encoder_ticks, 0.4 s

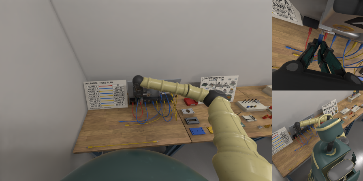R joints 77 27 94 107 -107 -90 70, 683 47 186, 11 2 -99, 17 -98 0, 12. Torso joints 760. Head 6 43. Camera 133 7 813, 73 7 -68, 10 -100 0
2928,2352,3123,3270,828,1022,2844,12,760,2112,2537

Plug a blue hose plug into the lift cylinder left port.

2929,2350,3123,3263,830,1025,2837,0,760,2111,2536
